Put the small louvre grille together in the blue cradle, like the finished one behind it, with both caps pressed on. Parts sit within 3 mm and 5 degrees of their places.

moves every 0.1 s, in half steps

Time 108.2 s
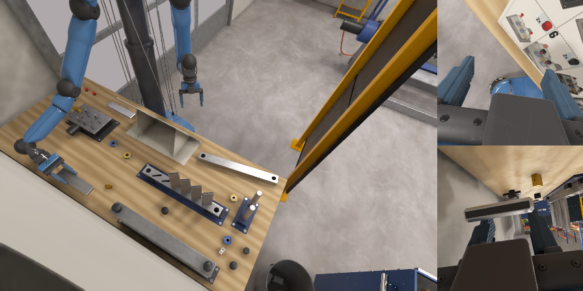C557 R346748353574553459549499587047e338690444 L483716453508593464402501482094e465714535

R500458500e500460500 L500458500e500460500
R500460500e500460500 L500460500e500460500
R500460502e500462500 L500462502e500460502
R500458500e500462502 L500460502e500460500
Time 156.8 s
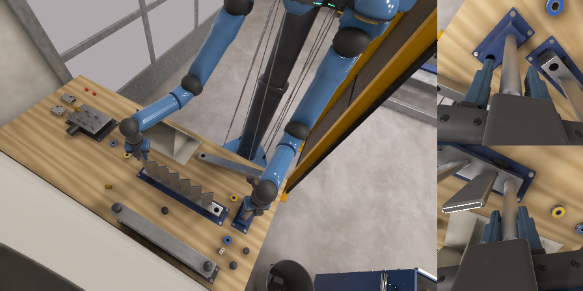C557 R431724373500600500401500489024e485661431 L554724314500600500401500490046e596669382

hold
hold
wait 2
L498500498
L496500498
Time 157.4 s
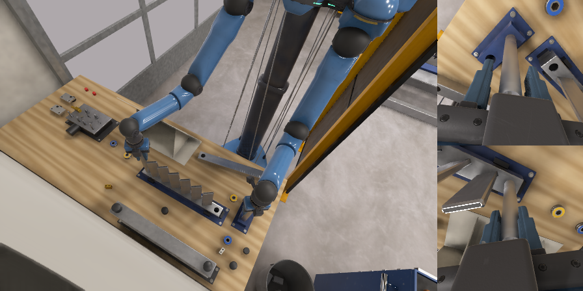C557 R431724373500600500401500489024e485661431 L554724314500600500401500490046e596669382

hold
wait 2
R500504500500500500514
R500500500500500500522 L500500500500500500464
hold
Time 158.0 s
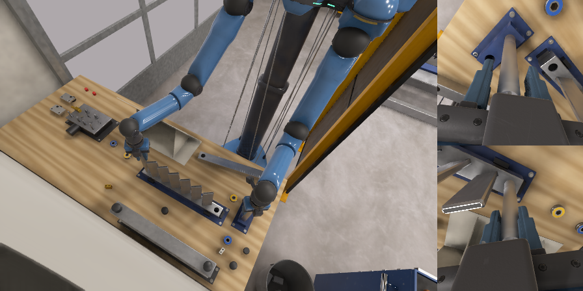C557 R431724373500600501401500489026e485661431 L554724314500600500401500490046e595669382

L500500500
hold
hold
hold
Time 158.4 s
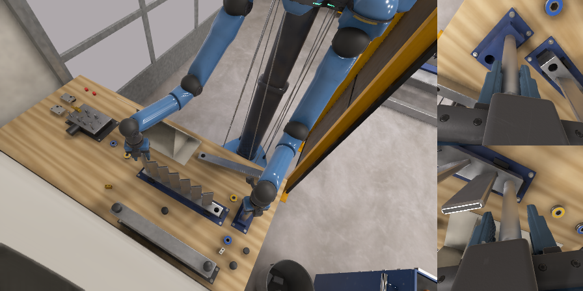C557 R431725373500600500401500489046e485661431 L554724314500600500401500490024e595669382

hold
hold
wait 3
L502498502
hold
